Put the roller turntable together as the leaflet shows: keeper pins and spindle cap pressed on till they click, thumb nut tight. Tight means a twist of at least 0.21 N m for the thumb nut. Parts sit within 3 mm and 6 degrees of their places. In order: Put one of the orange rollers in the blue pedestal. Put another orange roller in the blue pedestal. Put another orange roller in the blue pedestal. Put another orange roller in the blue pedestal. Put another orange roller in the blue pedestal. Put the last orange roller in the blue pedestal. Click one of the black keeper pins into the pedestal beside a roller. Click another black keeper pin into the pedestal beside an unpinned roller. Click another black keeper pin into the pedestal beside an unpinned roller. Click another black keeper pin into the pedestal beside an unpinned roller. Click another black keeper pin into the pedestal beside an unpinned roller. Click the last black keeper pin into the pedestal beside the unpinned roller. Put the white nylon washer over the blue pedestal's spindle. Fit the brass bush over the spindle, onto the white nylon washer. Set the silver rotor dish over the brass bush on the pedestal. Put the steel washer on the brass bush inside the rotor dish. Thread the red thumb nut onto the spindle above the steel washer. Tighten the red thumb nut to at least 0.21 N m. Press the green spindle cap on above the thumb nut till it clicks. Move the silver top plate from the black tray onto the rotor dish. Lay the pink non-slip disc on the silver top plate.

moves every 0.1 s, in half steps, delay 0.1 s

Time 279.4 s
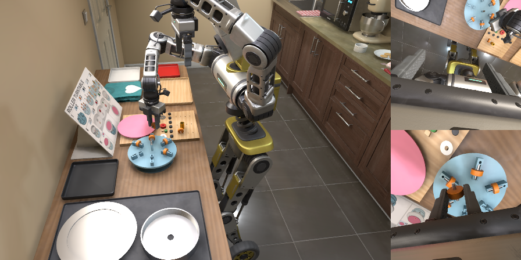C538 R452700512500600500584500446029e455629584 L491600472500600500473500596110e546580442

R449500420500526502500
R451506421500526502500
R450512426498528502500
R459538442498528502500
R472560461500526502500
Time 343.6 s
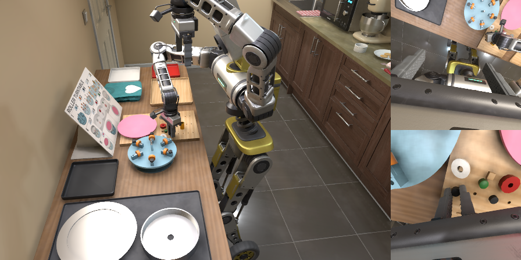C538 R471726532500600500440500580016e455645598 L491600472500600500473500596110e546580442

R500460500
R499436492e503458496
R500422478
R498434453
R496460430
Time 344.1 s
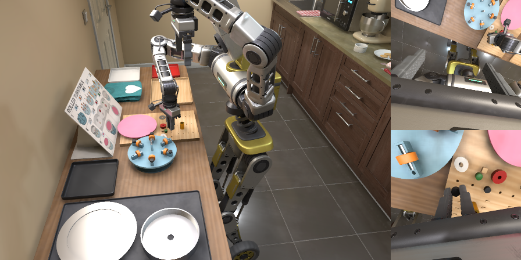C538 R471713530500600500440500580016e456637598 L491600472500600500473500596110e546579442

R496486418
R497504420
R499516449
R501520482
R500514498
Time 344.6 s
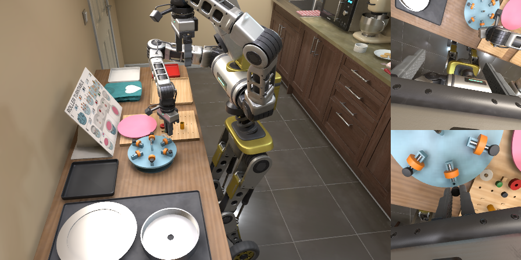C538 R470709512500600501440499580016e453637580 L491600472500600500473500596110e546579442

hold
hold
R500502500
hold
R500504500
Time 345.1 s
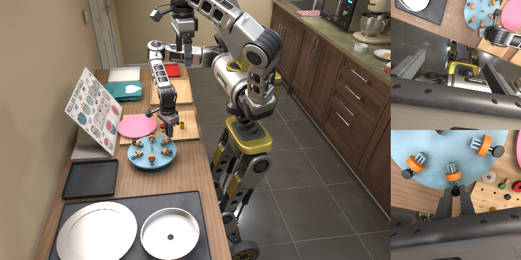C538 R470711512500600500440500580016e453638579 L491600472500600500473500596110e546579442

R500506500
R502508500
R502508500
hold
hold
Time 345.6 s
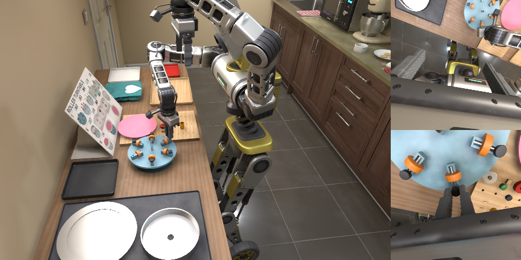C538 R470713512500600500440500580016e453639579 L491600472500600500473500596110e546579442

hold
R498500500
R498502500
R500504500
R500506500
R500508500
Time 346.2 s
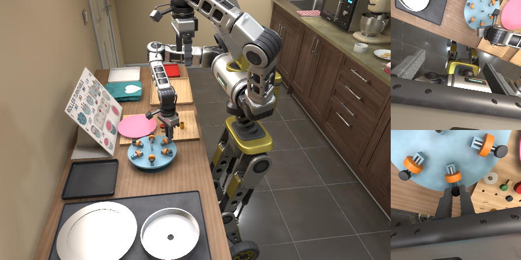C538 R470713512500600500440500580016e453639579 L491600472500600500473500596110e546579442

R500508500
hold
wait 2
R500506500
R500508500
R500510500
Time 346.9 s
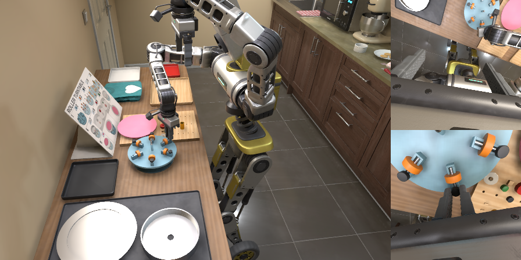C538 R470714512500600500440500580016e453640579 L491600472500600500473500596110e546579442

R500512500
R500514500
R500514500
R498514500
R498514500
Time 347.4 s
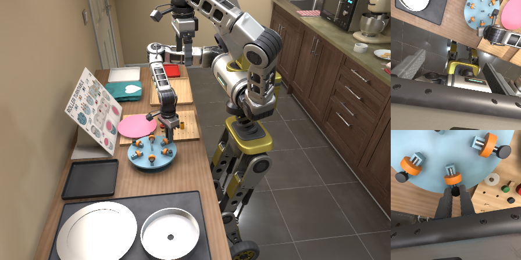C538 R470716512500600500440500580016e453640579 L491600472500600500473500596110e546579442

R498514500
R500518500
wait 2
R500514500
R500510500e501498496
R500506498
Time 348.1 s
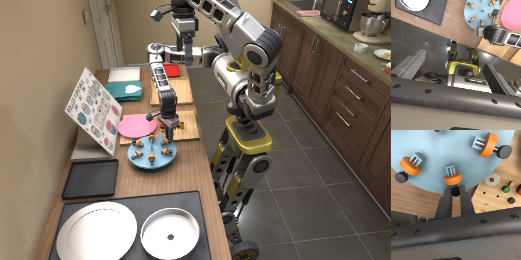C538 R470716512499600500440500580016e453641579 L491600472500600500473500596110e546579442

R500502498
R500498498
R500494498
hold
hold
hold
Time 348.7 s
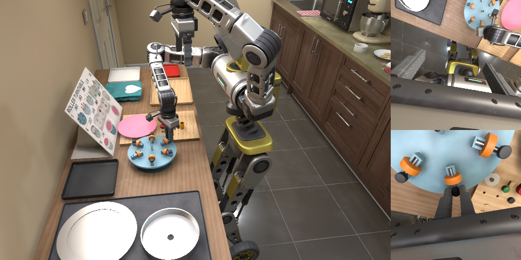C538 R470716512500600500440500580016e453640578 L490600472500600500473500596110e546580442

R500494498500500500514
R500494498500500500509
hold
hold
hold
hold
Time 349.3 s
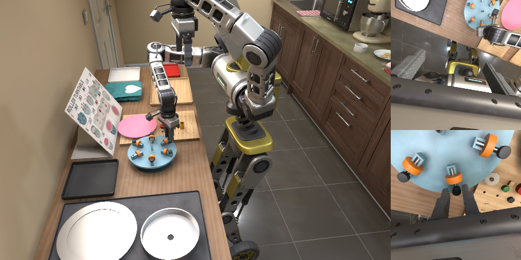C538 R470715511500600500440500580025e453639578 L491600472500600500473500596110e546579442

hold
R498478502
R497458508
R498466538
R496486570
R495498586
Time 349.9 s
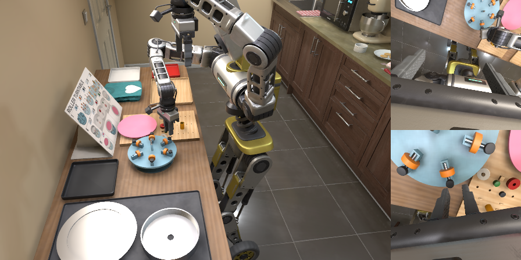C538 R470709517500600500440500580025e454636583 L491600472500600500473500596110e546579442

R497502589
R499502589
R499502589e533498591
R498510585
R497522577
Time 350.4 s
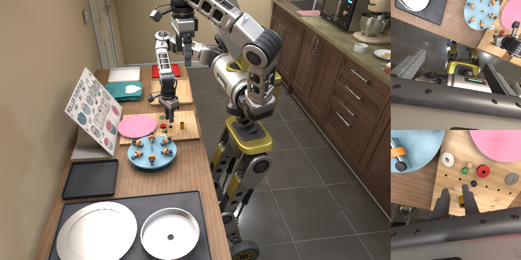C538 R469709541500600500440500580025e459636608 L491600472500600500473500596110e546579442

R496548558
R496568536
R499564516
R501548504
R500526500
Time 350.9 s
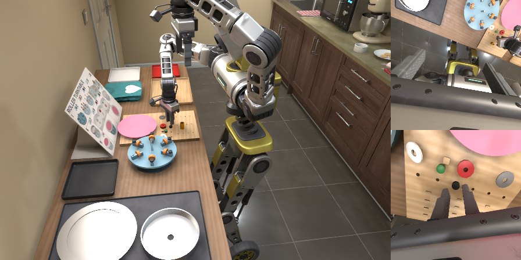C538 R468723552500600500440500580025e465643620 L491600472500600500473500596110e546579442

hold
hold
hold
R500504500
R500510500
R502512500
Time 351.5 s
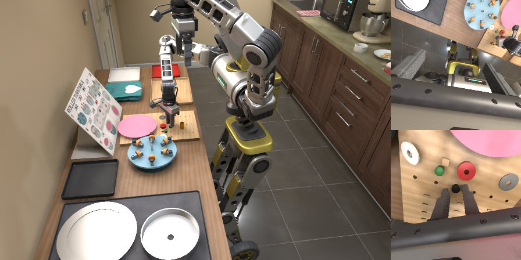C538 R468726552500600500440500580025e464645619 L491600472500600500473500596110e546579442

R502512500
R500512500
R500512500
R500508500
hold
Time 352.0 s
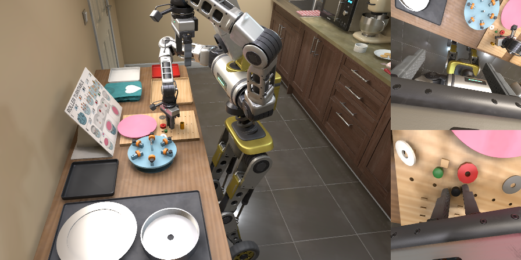C538 R468729552500600500440500580025e464647619 L491600472500600500473500596110e546579442

hold
R502500500500500500476
hold
R500500500
hold
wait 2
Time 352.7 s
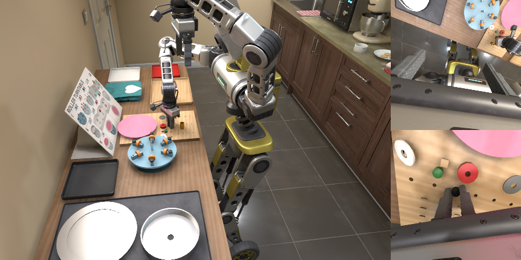C538 R468729552500600500440500580016e464647619 L491600472500600500473500596110e546579442

R500494500e500488498
R500486500
R500484500
R500482500
R500472500
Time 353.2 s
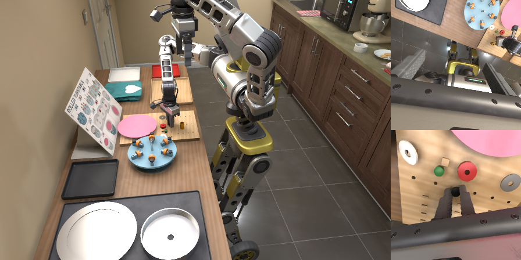C538 R468726552500600500440500580016e464645619 L491600472500600500473500596110e546580442

R498456500
R493434495
R488418488
R481416468
R472426449
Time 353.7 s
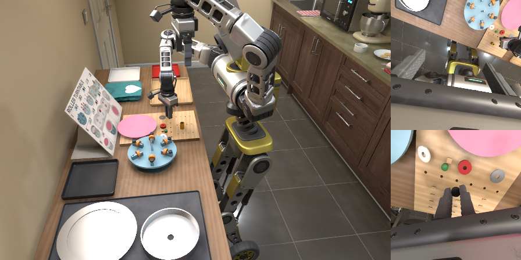C538 R466710550500600500440500580016e466638621 L491600472500600500473500596110e546580442

R463450431e470466436
R459472420
R456486413
R452494411
R452502413
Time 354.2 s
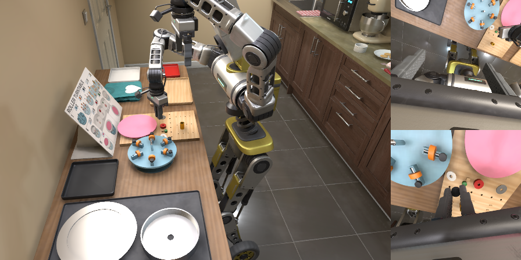C538 R455699527500600501440499580016e457631598 L491600472500600500473500596110e546580443

R454502413
R454502413
R454500415
R454502415e499506413
R454504415
